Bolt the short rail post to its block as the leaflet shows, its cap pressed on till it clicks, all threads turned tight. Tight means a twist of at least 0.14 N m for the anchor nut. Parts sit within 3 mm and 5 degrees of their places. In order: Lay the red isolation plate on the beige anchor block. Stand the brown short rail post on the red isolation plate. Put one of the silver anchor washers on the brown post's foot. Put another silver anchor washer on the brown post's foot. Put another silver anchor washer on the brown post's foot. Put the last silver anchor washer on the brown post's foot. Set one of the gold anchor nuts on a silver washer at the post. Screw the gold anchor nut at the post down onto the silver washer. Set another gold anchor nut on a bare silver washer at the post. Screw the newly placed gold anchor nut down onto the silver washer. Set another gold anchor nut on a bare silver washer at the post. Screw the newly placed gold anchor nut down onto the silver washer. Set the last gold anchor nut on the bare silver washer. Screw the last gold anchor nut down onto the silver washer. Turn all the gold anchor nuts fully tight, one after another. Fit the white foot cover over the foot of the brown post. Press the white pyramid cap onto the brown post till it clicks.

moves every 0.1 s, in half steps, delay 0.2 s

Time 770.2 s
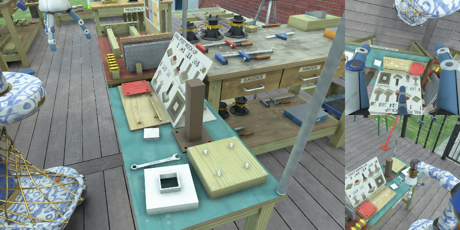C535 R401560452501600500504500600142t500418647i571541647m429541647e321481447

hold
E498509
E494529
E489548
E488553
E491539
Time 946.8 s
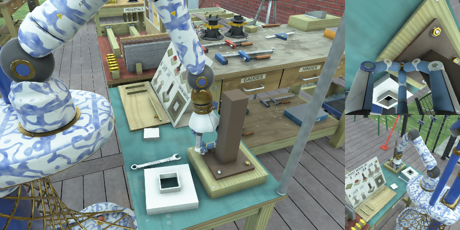C535 R521632391512599493551487415008t500487632i511505632m490505631e473500399

Rt500499500i501500500m500500499
Rt500498500i502501500m499501500
Rt500497500i503501500m498501500
R500502500i503502500m497502500
Rm497502500
Ri501502501m498502501
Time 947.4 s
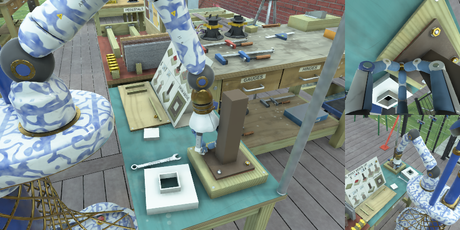C535 R521632391512599493551487415013t500484632i513506632m488506632e473500399

hold
R500502500503494499500
R500504500503482499500m499500500
R501502498497448501500m499500500
R500500500491412503500
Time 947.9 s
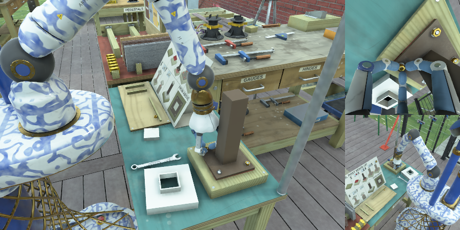C535 R521633391513599494552488416016t500484632i514508633m487508632e473500398

R500498500488394504500
R500498500488398504500
R502498501492434504500
hold
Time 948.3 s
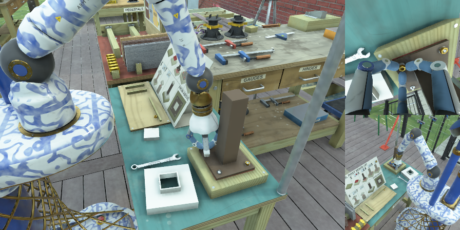C535 R521633391514599495588485455016t500484632i514508633m486508632e474500392

R500500500
hold
R500500500500500500500
hold
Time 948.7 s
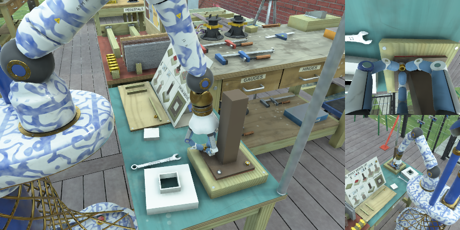C535 R521633391514599496598486483016t500484632i514508633m486508632e474500390

hold
R512506496486506504500
R521510494477510505500
R516508508488510504500
R508502520503510503500
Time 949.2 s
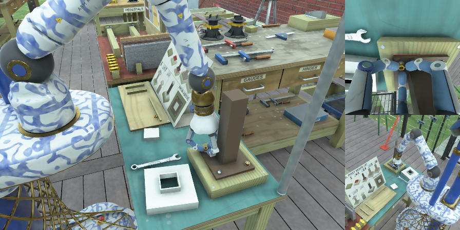C535 R523634390511599490597487482018t500482633i514508633m486508632e474501393

R495502522509506505500t500505499
R482502517507500504500
R472500501503496503500
R470500488499496502500t500499500
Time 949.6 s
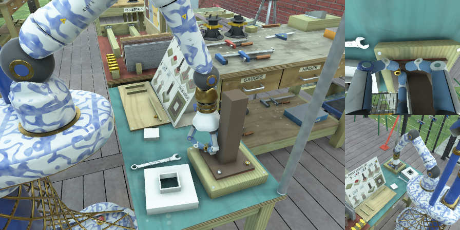C535 R523634393508599490597490477017t500484633i514508633m485509633e475503397

R480500479496496499500t500499500m502495498
R494500475493496496500m503494498
R512498477489496494500
R523498480487498494500m500499500
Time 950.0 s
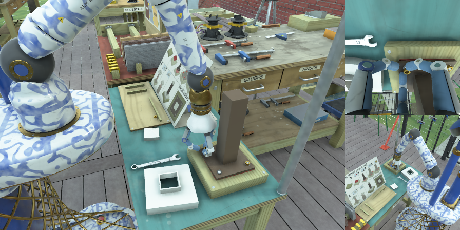C535 R518634391508599489597490480018t500484633i515508633m485509633e474501396

R528500492492502497500i496502498
R525502506499504502500i494502498
R516502520508506503500
R507500530512508502500i499500500
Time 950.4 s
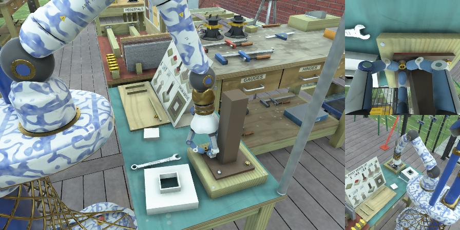C535 R523634388510598484597487481018t500482633i515508632m486508632e475503399

R496502532512506502500t500504499
R483502520507500504500
R472500501
R472500491499496502500
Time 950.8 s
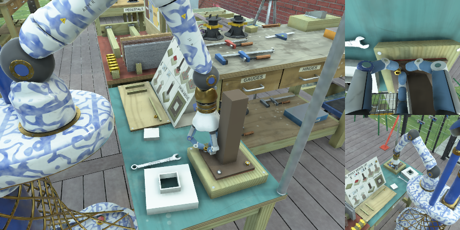C535 R523634393508599490597490477018t500483633i514508632m485509633e475503397

R481500481498496499500t500499500m502495498
R494500475494496498500m503494497
R511498474489498494500
R521498480486498491500m500499500
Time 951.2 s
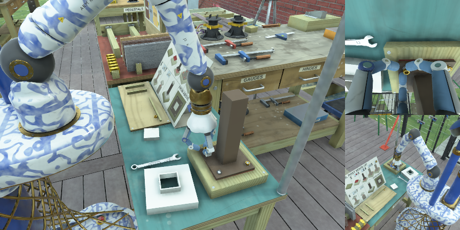C535 R519634391508599490598490480018t500484632i515508632m485509633e474501396

R528500492491500495500i496502499
R525502506499504502500i494501499
R516502520508506503500i497501499
R506500532512508502500t500502500i499500500
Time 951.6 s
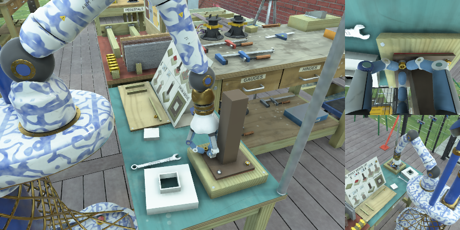C535 R523634388511598483597486482018t500483633i516508633m486508632e474502400

R496502532511504504500
R483502520507500504500t500505499
R474500502503498503500
R472500489501496503500t500501500
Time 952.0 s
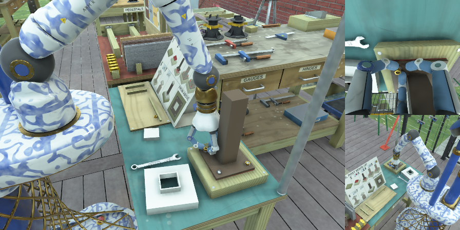C535 R523635393508599490597490478018t500483633i514508632m485509633e475503397

R480500479498496499500t500499500m502495498
R492498474495496496500m503494497
R510498476489496494500m502497499
R523500482485498493500m500499500
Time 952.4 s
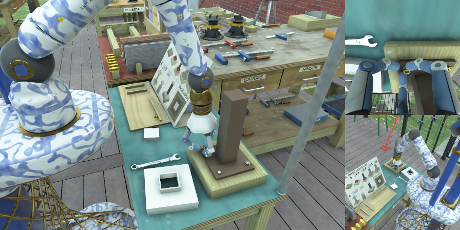C535 R519634391508599490598490480018t500484633i515508633m485509633e474501396

R528500492491502495500i495501499e505512516
R525502506500504500500i494501498m500501500e511512493
R516500520508506503500i497501499
R507500530511508504500i499501500
